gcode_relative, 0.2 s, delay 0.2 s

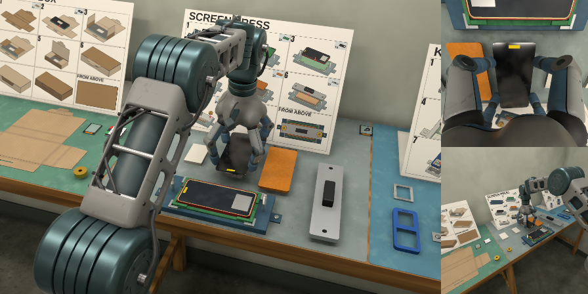R 710 119 43, 0 0 -100, 46 89 0, 99, tips 0 -58 157, 59 0 158, 0 59 158, -57 0 157. Camera 21 -275 647, 67 43 -60, 55 -83 2

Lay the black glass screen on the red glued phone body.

G91 G1 X-1.7 Y-0.2 Z6.8 A0.0 B0.0 C-1.5 S83.6
